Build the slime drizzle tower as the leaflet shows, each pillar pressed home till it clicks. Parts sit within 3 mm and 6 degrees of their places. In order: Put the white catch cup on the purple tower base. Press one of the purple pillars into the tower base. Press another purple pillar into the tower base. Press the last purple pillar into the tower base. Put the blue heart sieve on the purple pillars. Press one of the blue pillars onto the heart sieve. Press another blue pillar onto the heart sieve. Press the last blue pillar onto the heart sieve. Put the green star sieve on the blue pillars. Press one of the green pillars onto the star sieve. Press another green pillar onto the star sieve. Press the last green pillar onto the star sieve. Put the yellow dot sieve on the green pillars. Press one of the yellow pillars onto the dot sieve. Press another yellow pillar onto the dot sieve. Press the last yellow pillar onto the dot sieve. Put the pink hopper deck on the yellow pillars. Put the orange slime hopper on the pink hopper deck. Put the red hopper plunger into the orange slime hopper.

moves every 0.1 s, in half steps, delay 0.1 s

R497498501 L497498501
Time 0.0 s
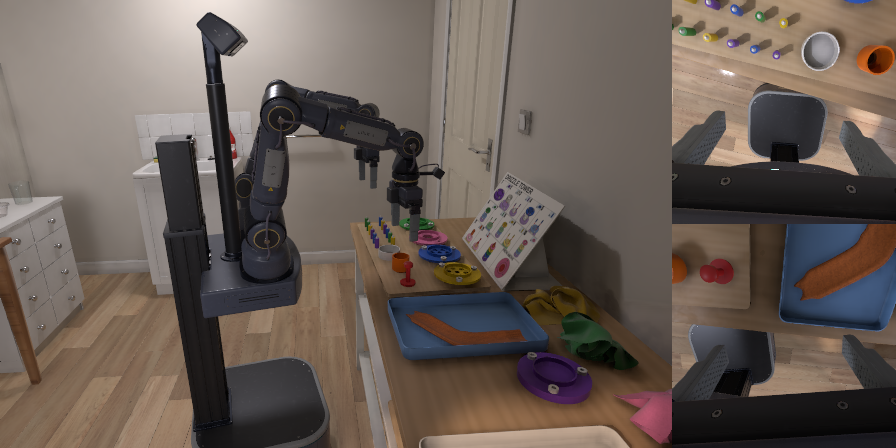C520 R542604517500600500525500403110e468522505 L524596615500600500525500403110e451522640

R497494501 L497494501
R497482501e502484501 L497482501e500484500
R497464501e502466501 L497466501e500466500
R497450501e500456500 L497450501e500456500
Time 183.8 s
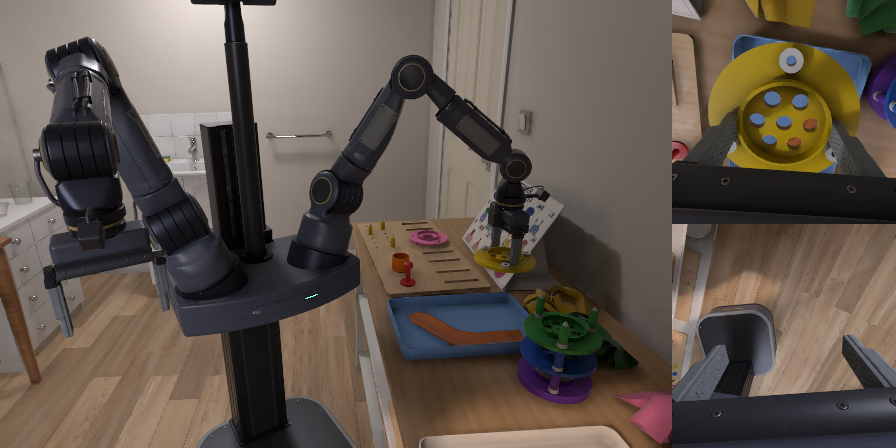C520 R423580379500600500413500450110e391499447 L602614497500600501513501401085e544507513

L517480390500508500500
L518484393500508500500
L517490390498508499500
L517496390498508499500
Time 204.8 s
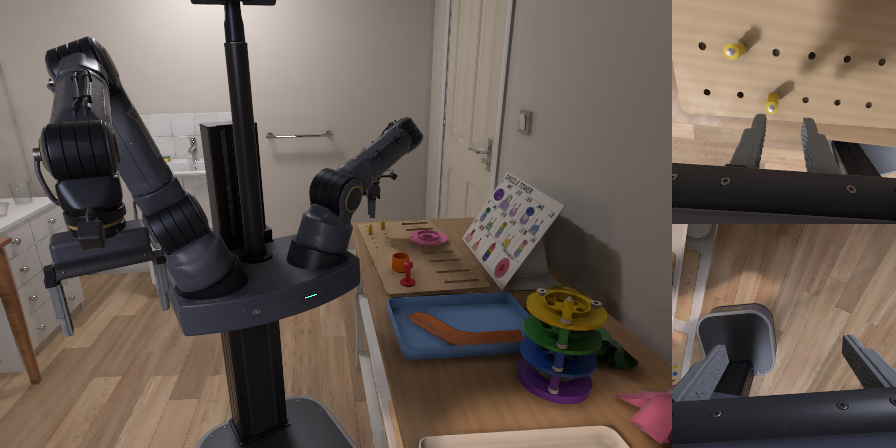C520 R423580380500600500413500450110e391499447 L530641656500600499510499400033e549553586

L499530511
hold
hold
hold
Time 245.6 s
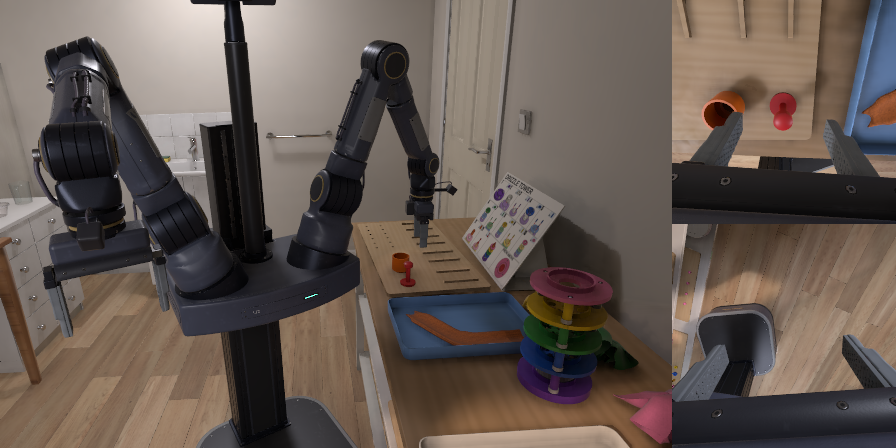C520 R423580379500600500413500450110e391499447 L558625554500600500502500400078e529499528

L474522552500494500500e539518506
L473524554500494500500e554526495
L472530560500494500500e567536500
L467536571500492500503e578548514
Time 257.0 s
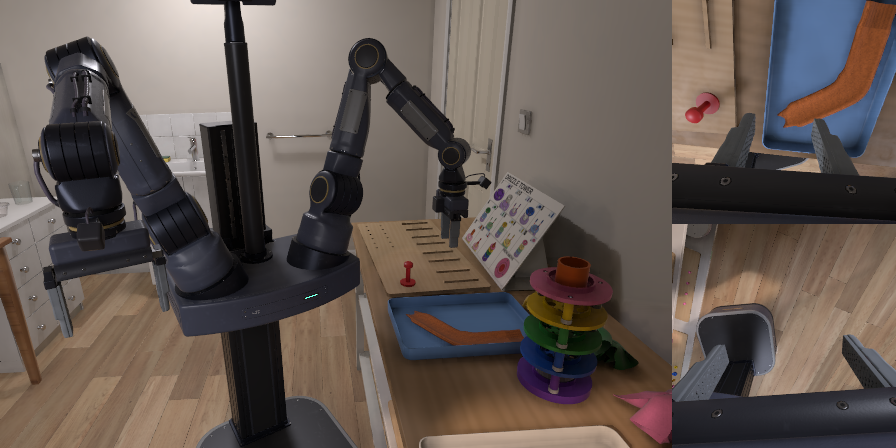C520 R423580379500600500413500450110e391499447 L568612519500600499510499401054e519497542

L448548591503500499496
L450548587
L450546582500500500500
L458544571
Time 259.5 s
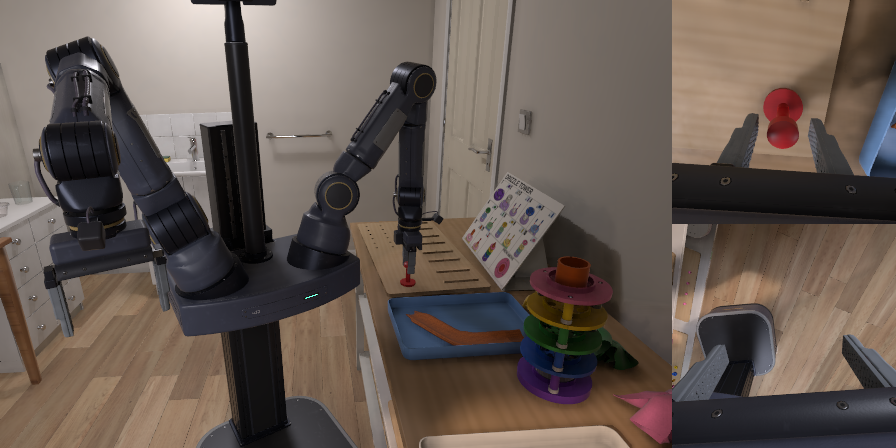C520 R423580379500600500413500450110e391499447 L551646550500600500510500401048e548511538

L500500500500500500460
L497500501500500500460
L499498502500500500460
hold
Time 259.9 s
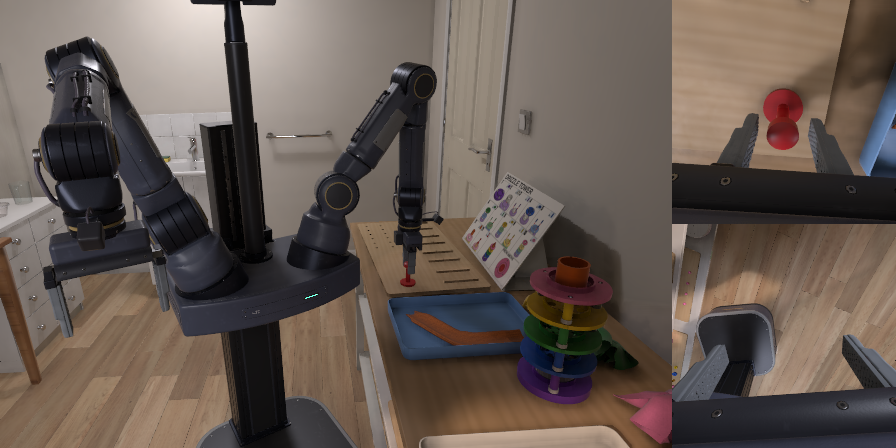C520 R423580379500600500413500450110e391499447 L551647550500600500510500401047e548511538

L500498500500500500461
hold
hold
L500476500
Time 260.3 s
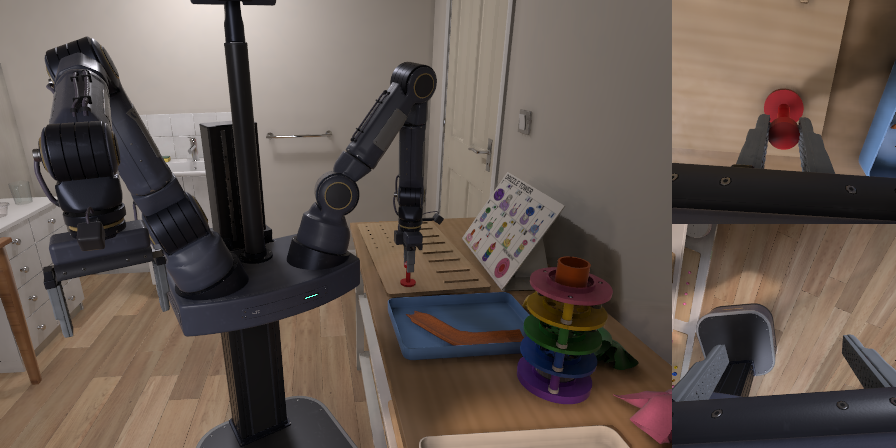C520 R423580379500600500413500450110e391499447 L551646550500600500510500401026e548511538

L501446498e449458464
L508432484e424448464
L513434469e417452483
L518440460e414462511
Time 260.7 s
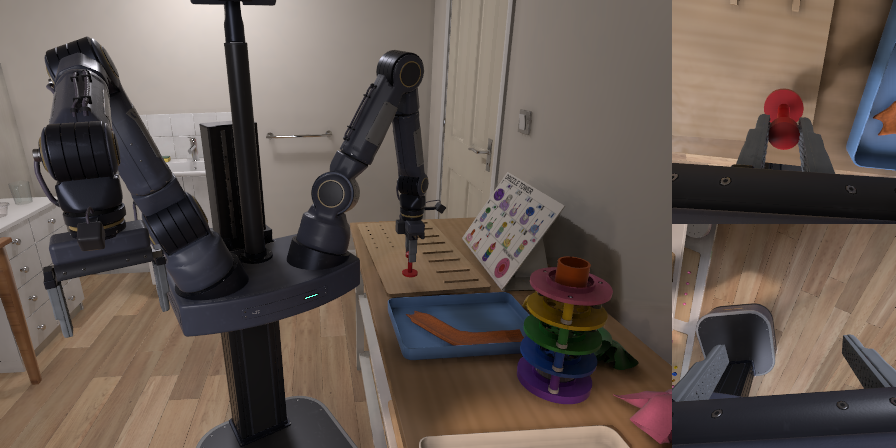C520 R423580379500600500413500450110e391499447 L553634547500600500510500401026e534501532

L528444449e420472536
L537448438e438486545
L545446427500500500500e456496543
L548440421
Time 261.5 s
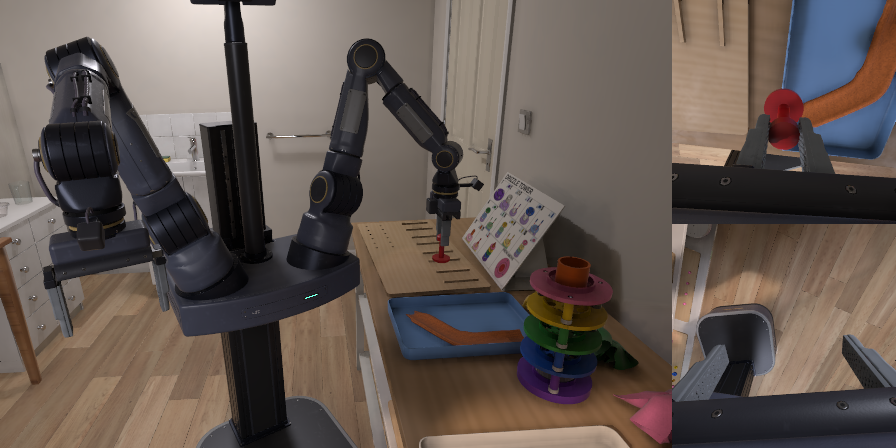C520 R423580379500600500413500450110e391499447 L570610516500600501510501401026e520498541

L546442416
L547442414
L547444414
L548442412
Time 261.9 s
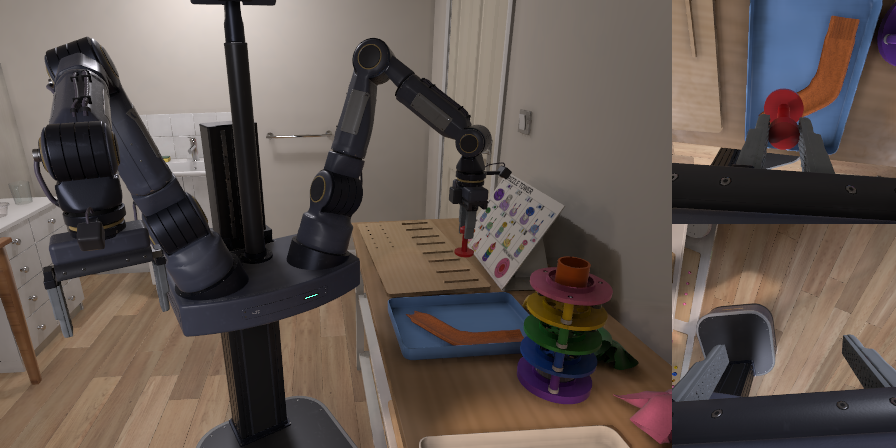C520 R423580379500600500413500450110e391499447 L581598497500600500510500401026e525498534

L546446416
L547444414
L548444412
L547444414
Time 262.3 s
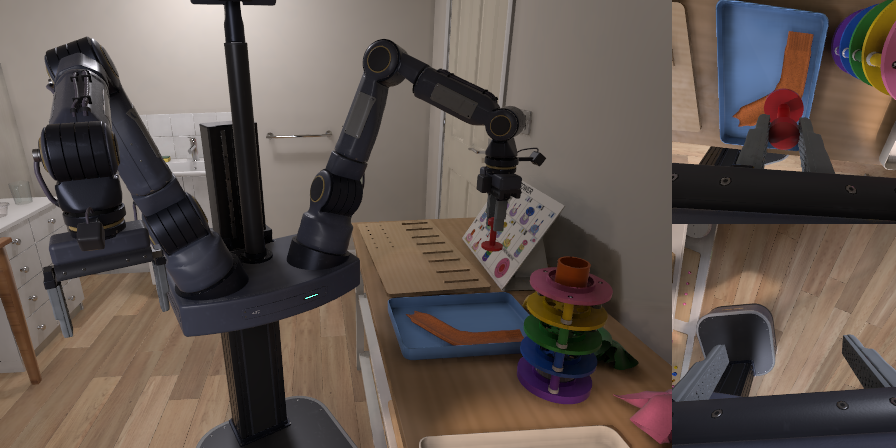C520 R423580379500600500413500450110e391499447 L591586479500600500510500401026e531499521

L545444418
L546444420
L548448417
L552452414
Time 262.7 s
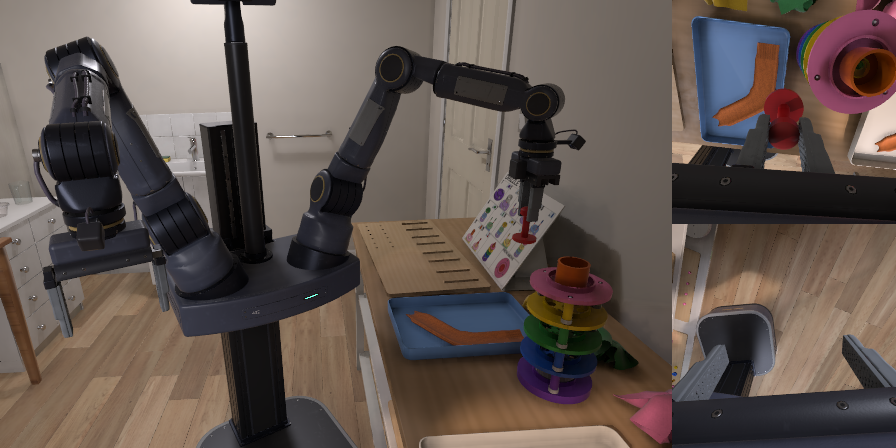C520 R423580379500600500413500450110e391499447 L601574460500600500510500401026e538505506

L552468414
L551488411
L540514428
L525538459
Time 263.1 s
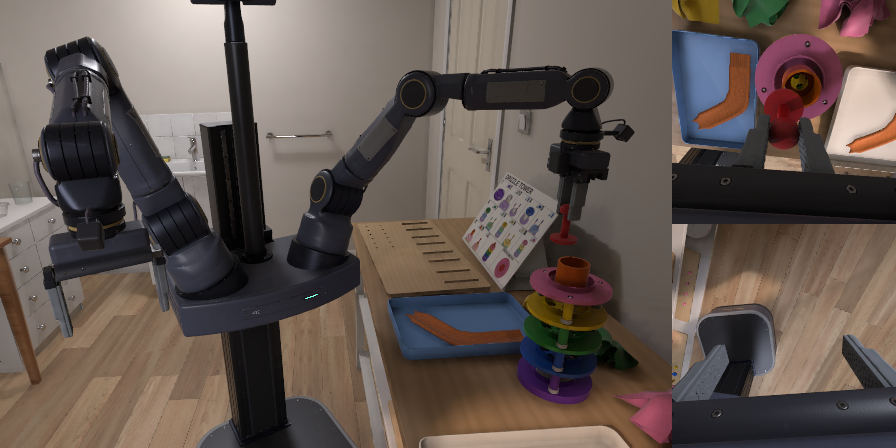C520 R423580379500600500413500450110e391499448 L611572442499600501510501401026e548518489

L511534487
L503516499
hold
hold
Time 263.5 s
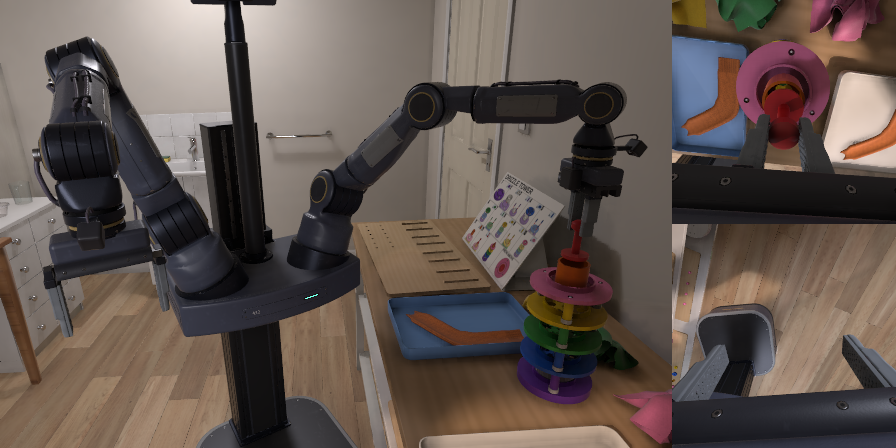C520 R423580379500600500413500450110e391499448 L612576440500600500510500401026e549520487

L501508503
L501516503
L500518504
L501512503
L501508503
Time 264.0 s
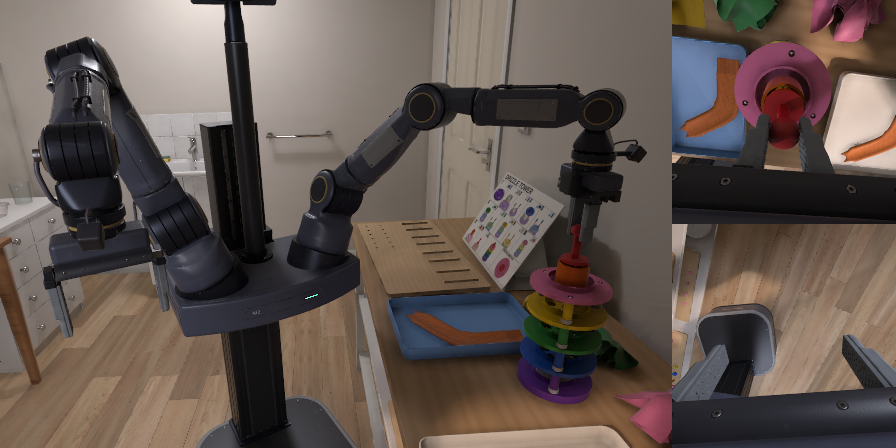C520 R423580379500600500413500450110e391499448 L612579441500600500510500401026e549520487

L499510502
hold
hold
hold
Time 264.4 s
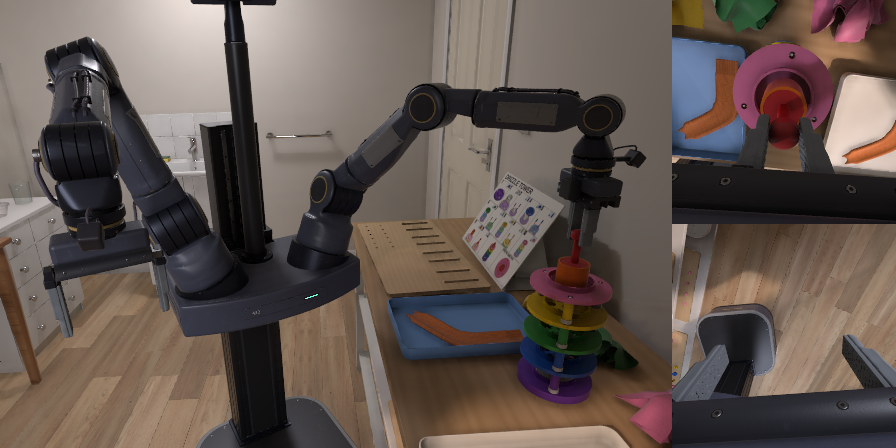C520 R423580379500600500413500450110e391499448 L613581441500600500510500401026e549521487

L496514503
L496532503
L496540504
L497536505500500500516
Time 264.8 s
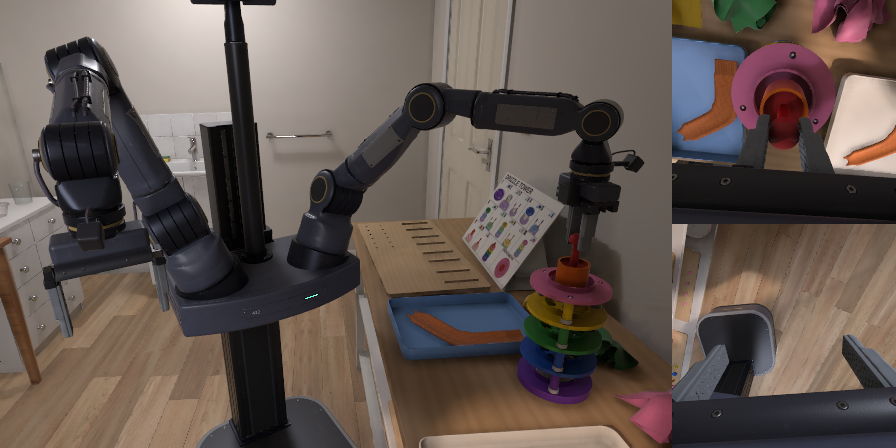C520 R423580379500600500413500450110e391499448 L612585441500600500510500401026e549521487

L498520504
L499506502
hold
hold
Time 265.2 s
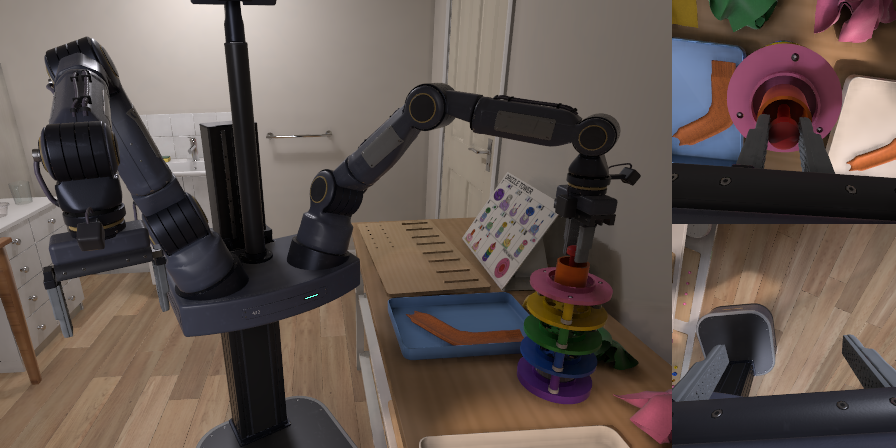C520 R423580379500600500413500450110e391499448 L612589441500600500510500401038e549521487

hold
L498494504500500500511
L496466503
L491436500500500500519
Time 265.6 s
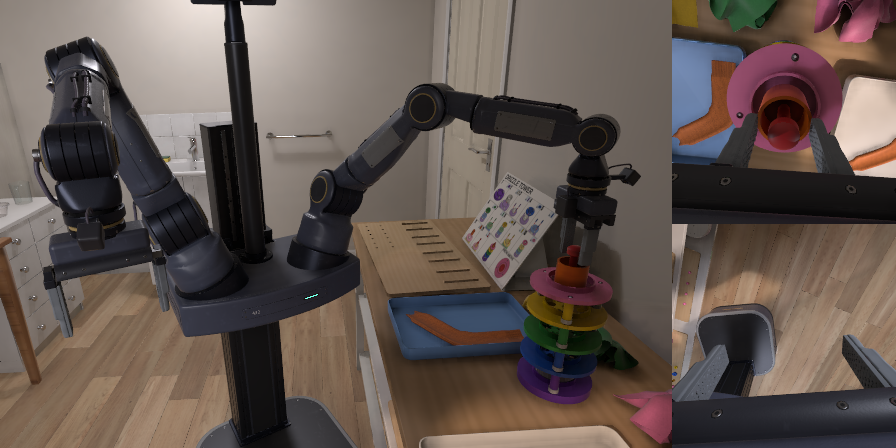C520 R423580379500600500413500450110e391499448 L612589441500600500510500401053e549520487

L468418497
L439418497500500500522
L414428493
L402444490500500500513
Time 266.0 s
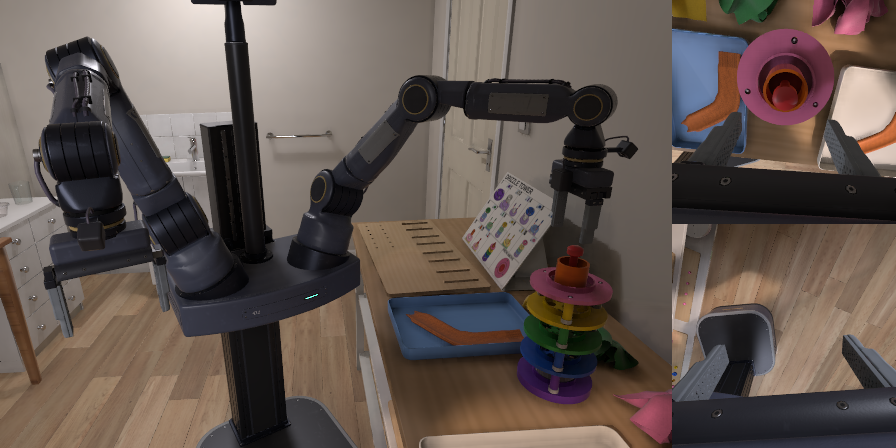C520 R423580379500600500413500450110e391499448 L604573440500600500510500401089e541512491

L409462490
L426472492
L457484497
L484494501
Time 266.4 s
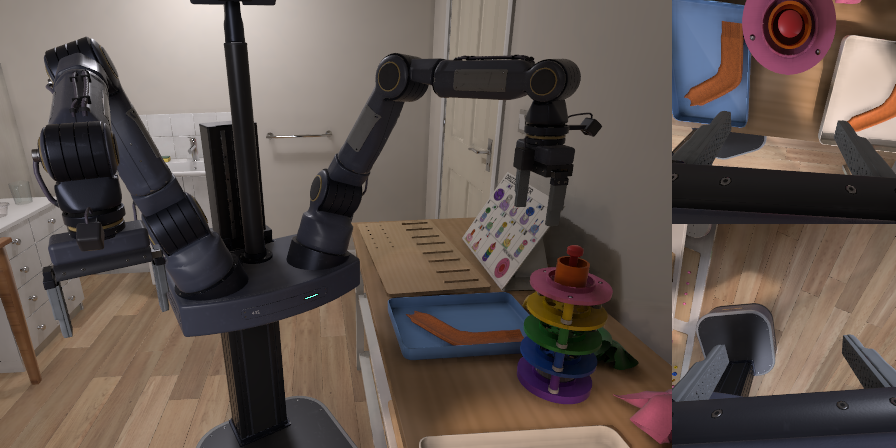C520 R422580379500600500413500450110e391499447 L586565438500600500510500401100e533505496

hold
hold
hold
hold
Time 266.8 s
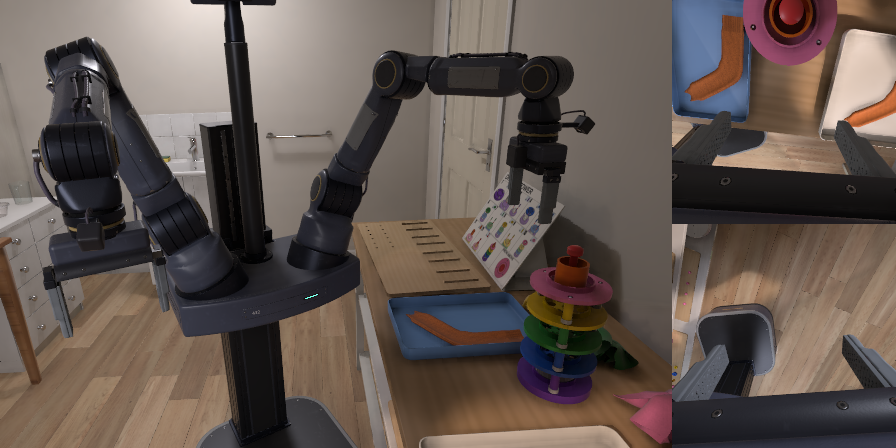C520 R423580379500600500413500450110e391499447 L586565438500600500510500401100e533505497

hold
hold
hold
hold
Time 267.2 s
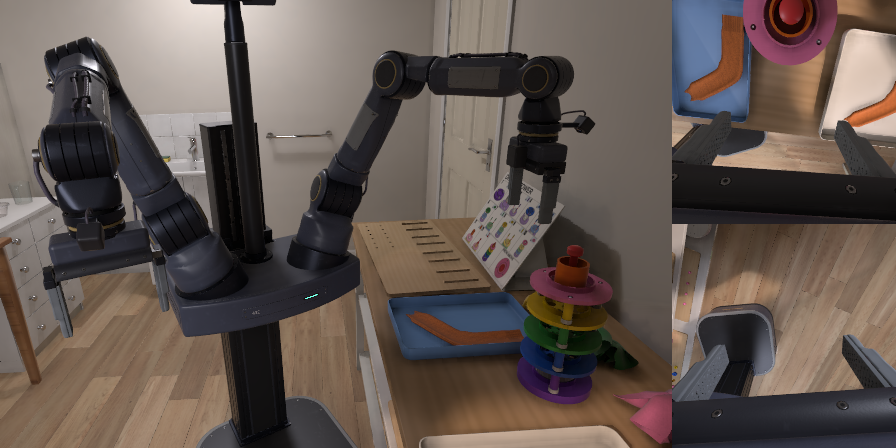C520 R423580379500600500413500450110e391499448 L586565438500600500510500401100e533505497

hold
hold
hold
hold
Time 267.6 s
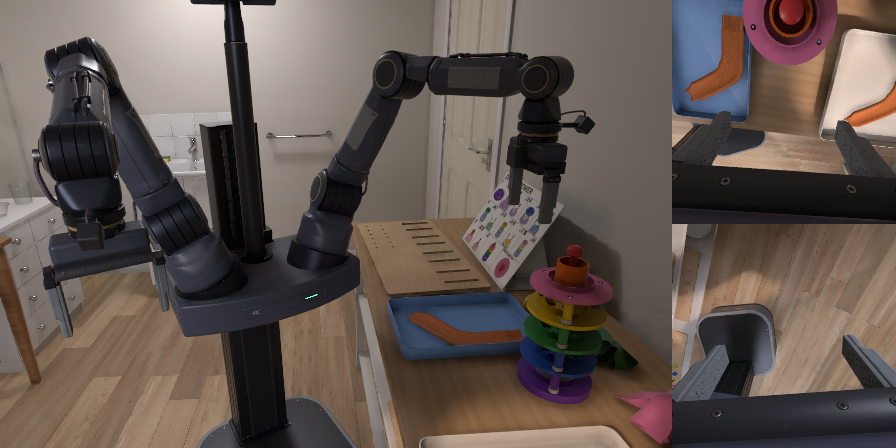C520 R423580379500600500413500450110e391499448 L586565438500600500510500401100e533505497

done
